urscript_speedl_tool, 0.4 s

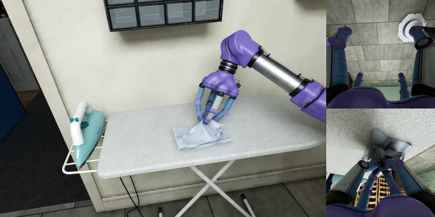R 130 410 577, -39 89 -25, -9 -31 -95, 8, tips 0 -14 181, 15 0 180, 1 14 180, -14 0 179. L -191 277 -96, 0 100 0, 65 0 76, 195, tips 0 110 179, 110 0 179, 0 -110 179, -110 0 179. Camera 1357, -4 52 85, 100 7 0

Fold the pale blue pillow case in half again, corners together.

speedl(in_tool([-0.002, 0.006, 0.004, 0.00, 0.00, 0.00]), a=5) # right
rq_move(255) # right
set_thumb([0.000, 0.000, 0.000]) # right
set_index([-0.003, 0.000, 0.000]) # right
set_middle([0.000, 0.000, 0.000]) # right
set_ring([0.000, 0.000, 0.000]) # right
speedl(in_tool([0.000, 0.000, 0.000, 0.00, 0.00, 0.00]), a=5) # left
rq_move(0) # left
set_thumb([0.000, 0.000, 0.000]) # left
set_index([0.000, 0.000, 0.000]) # left
set_middle([0.000, 0.000, 0.000]) # left
set_ring([0.000, 0.000, 0.000]) # left
